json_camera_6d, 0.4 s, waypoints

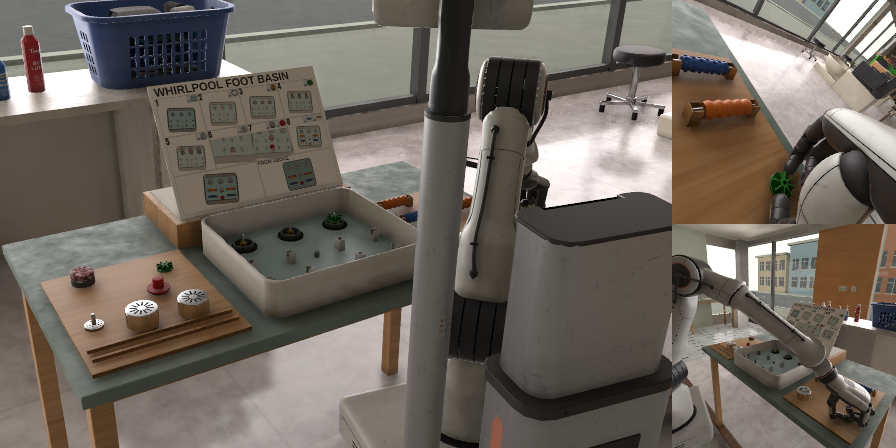R 402 9 1800, 2 88 48, 41 -44 80, 15, tips 24 41 154, 24 93 156, 9 62 104, -14 57 93, -30 55 84. Base. Camera 754, 2 -91 -42
{"arm": {"position": [0.402, 0.009, 1.800], "rotation": [-0.913, -0.183, 0.365, 0.408, -0.442, 0.799], "gripper": 0.015, "thumb": [0.024, 0.041, 0.154], "index": [0.024, 0.093, 0.156], "middle": [0.009, 0.062, 0.104], "ring": [-0.014, 0.057, 0.093], "little": [-0.030, 0.055, 0.084]}, "base": [0.000, 0.000, 0.000]}

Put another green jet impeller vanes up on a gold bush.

{"arm": {"position": [0.403, 0.001, 1.797], "rotation": [-0.913, -0.183, 0.366, 0.408, -0.443, 0.798], "gripper": 0.000, "thumb": [0.025, 0.046, 0.153], "index": [0.025, 0.087, 0.155], "middle": [0.009, 0.061, 0.096], "ring": [-0.014, 0.057, 0.086], "little": [-0.029, 0.056, 0.078]}, "base": [0.000, 0.000, 0.000]}
